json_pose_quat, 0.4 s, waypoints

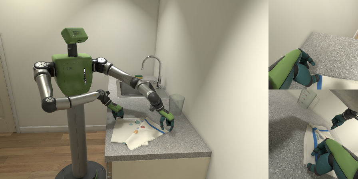R 431 207 19, 9 11 -99, 66 74 14, 14, tips 14 26 124, 15 66 125, 6 44 74, -10 40 66, -22 39 60. L 738 397 47, 0 1 -100, -77 -64 -1, 17, tips 15 -24 125, 15 -69 126, 6 -44 74, -10 -40 66, -22 -39 59. Camera 1493 -336 701, -79 50 -36, 52 86 4
{"right": {"position": [0.431, 0.207, 0.019], "rotation": [0.024, 0.355, 0.932, 0.067], "gripper": 0.014, "thumb": [0.014, 0.026, 0.124], "index": [0.015, 0.066, 0.125], "middle": [0.006, 0.044, 0.074], "ring": [-0.010, 0.040, 0.066], "little": [-0.022, 0.039, 0.060]}, "left": {"position": [0.738, 0.397, 0.047], "rotation": [0.005, -0.904, 0.427, 0.002], "gripper": 0.017, "thumb": [0.015, -0.024, 0.125], "index": [0.015, -0.069, 0.126], "middle": [0.006, -0.044, 0.074], "ring": [-0.010, -0.040, 0.066], "little": [-0.022, -0.039, 0.059]}}

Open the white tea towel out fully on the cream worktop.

{"right": {"position": [0.408, 0.219, 0.016], "rotation": [0.025, 0.355, 0.932, 0.068], "gripper": 0.015, "thumb": [0.013, 0.025, 0.125], "index": [0.014, 0.067, 0.125], "middle": [0.006, 0.044, 0.073], "little": [-0.021, 0.039, 0.060]}, "left": {"gripper": 0.041, "thumb": [0.015, -0.006, 0.125], "index": [0.014, -0.088, 0.126], "middle": [0.006, -0.044, 0.075], "little": [-0.021, -0.039, 0.058]}}
